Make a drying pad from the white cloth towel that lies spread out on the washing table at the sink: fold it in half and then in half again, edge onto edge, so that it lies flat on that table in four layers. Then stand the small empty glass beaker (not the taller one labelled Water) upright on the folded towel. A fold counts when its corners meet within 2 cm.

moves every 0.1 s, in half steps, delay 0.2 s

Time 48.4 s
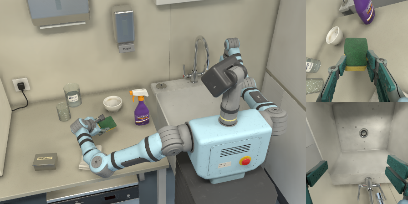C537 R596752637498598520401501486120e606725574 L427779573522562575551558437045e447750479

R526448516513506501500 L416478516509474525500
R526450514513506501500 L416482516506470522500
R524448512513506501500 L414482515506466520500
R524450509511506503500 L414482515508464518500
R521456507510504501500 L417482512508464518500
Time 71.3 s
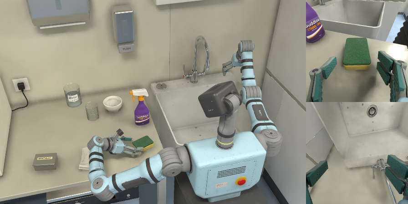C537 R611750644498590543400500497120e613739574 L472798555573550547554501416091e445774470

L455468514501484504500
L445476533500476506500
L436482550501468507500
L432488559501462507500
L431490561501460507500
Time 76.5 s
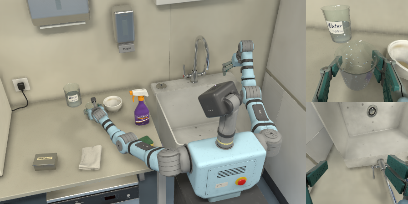C537 R611750644498590543400500497120e613739574 L411795625465545582592500539067e467770529

L500484497500502500500
L501470490501504501500
L503458483501508501500
L504454470500516500500
L506454458500524500500
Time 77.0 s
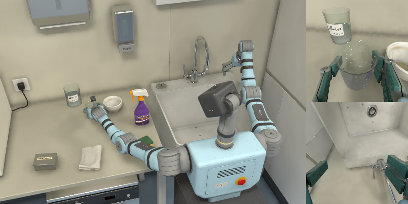C537 R611750644498590543400500497120e613739574 L411791623466545583593501538067e465772527

L507458442500532500500
L508468432501536499500
L510478425501538499500
L511486421500538500500
L511492418499540499500
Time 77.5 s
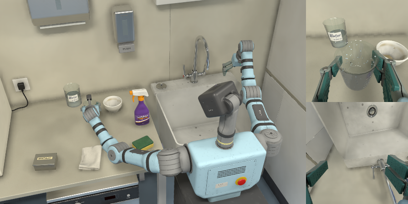C537 R611750644498590543400500497120e613738574 L412781609487545588599501514067e455774512

L511494415499540499500
L511498409499538499500
L511500407499538499500
L513504405500538500500
L514506407500536500500
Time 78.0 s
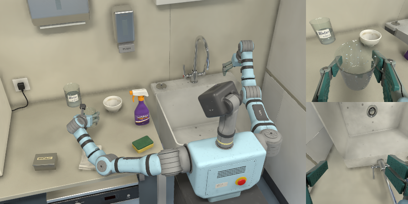C537 R611750644498590543400500497120e613739574 L415779586516546587598501481067e445771494

L513508411499530499500
L510510411499528499500
L511512415499526499500
L511516421499524499500
L510518434499518499500
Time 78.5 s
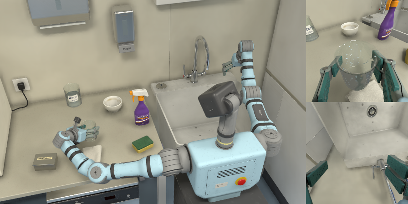C537 R611750644498590543400500497120e613739574 L418781562540545580589501455067e442765479

L510522445499514499500
L507524462499510501500
L504524476499506501500
L503520489
L501514496
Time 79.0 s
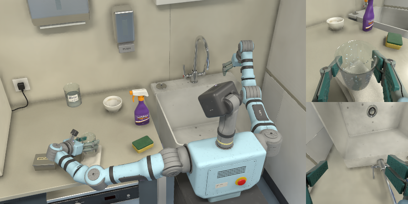C537 R611750644498590543400500497120e613739574 L419787548549546574583501444067e441763472

L501506499500502500500
hold
hold
hold
L501502499
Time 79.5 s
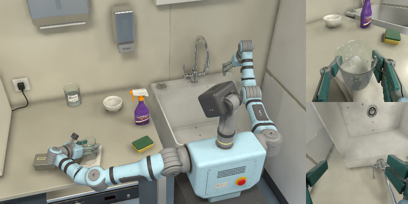C537 R611750644498590543400500497120e613739574 L420790547551546573582501443067e441764473

L503506500
L503508500
L503510500
L504510499
L504510499
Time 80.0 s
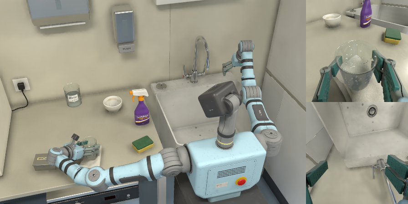C537 R611750644498590543400500497120e613739574 L420792547551545573582501443067e442765472

L504510499
L503508500
L500508500
L500508500
L500498500
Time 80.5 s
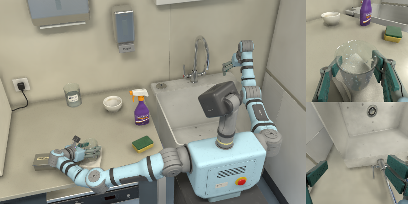C537 R611750644498590543400500497120e613739574 L421794547551545573582501443067e442766472

L500498500
hold
hold
hold
hold
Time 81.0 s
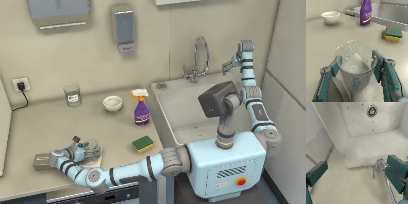C537 R611750644498590543400500497120e613739574 L421794547551546573582501443067e442766472

L500500500500500500540
L500500500500500500540
L500500500500500500540
L500500500500500500534
hold
hold
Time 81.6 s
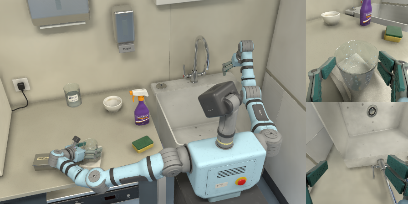C537 R611750644498590543400500497120e613739574 L421794547551545573582501443110e442766472

hold
L500494497
L497486494
L493474487
L489464483
L489456480
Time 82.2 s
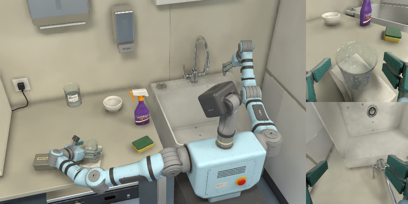C537 R611750644498590543400500497120e613739574 L420791546551546573582501443110e441763471

L489450480
L487440479
L487430479
L489428480
L487428482
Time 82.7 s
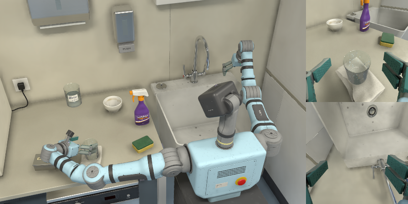C537 R611750644498590543400500497120e613739574 L416777540550546573582501443110e440755470

L491442486
L496460493
L497478497
hold
hold
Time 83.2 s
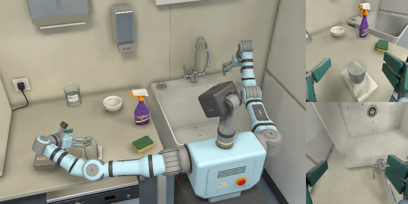C537 R611750644498590543400500497120e613739574 L414763537550546573582501443110e439753475

hold
hold
hold
hold
hold
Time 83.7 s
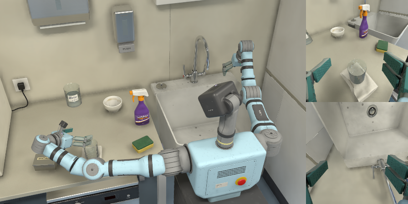C537 R611750644498590543400500497120e613739574 L414763537551546573582501443110e439753476

hold
hold
hold
hold
hold
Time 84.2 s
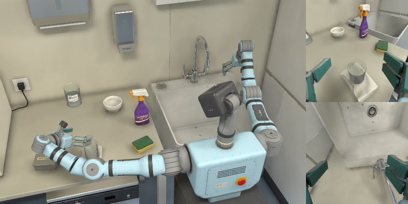C537 R611750644498590543400500497120e613739574 L414763537551546573582501443110e439753476

done
